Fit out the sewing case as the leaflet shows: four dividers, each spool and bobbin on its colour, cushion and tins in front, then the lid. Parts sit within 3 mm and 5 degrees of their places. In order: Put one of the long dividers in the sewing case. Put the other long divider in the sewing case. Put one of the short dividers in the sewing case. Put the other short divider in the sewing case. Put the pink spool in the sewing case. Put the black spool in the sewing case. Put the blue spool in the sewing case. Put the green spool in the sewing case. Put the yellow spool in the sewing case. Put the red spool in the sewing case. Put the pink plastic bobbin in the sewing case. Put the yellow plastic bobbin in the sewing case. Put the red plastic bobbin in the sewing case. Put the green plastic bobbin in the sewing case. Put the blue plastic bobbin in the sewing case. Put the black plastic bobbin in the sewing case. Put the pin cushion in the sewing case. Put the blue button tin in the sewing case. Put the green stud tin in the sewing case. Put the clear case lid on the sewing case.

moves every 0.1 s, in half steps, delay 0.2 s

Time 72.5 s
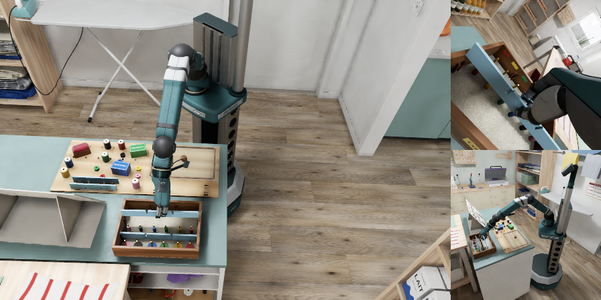C547 R458760415484598490508491401000t516540624i521555625m504554625e470674529

hold
hold
hold
R500504500
R501508501
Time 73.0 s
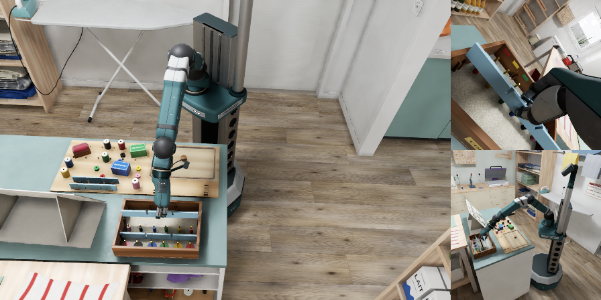C547 R458761415484598490508491401000t516540624i521555625m504554625e470674528

R501512501
R499510501
R500510500
hold
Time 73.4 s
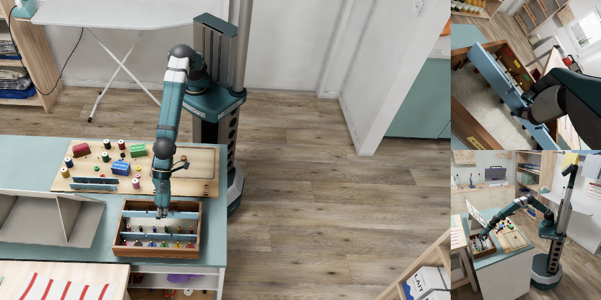C547 R458763415484598490508491401000t516540624i521555625m504554625e470675528

R500504500
hold
hold
hold
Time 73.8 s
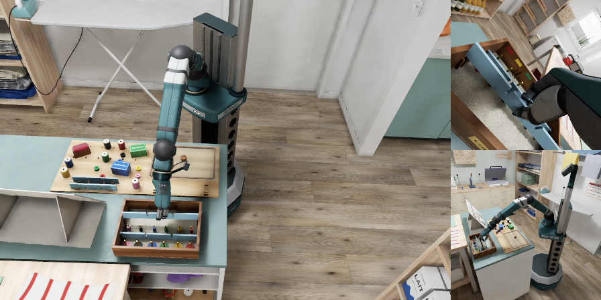C547 R458764415484598490508491401000t516540624i521555625m504554625e470675528

R500502500
hold
R500504500
R500504500
R500506500
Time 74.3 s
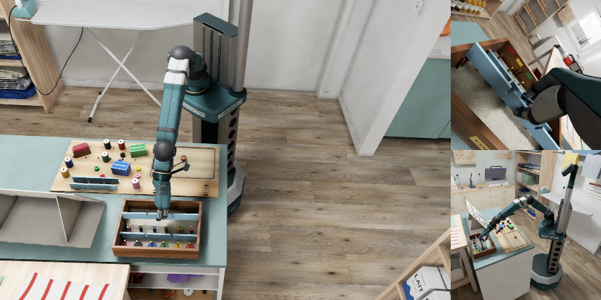C547 R458764415484598490508491401000t516540624i521555625m504554625e470676527

hold
R499504499
R499504499
R500506500
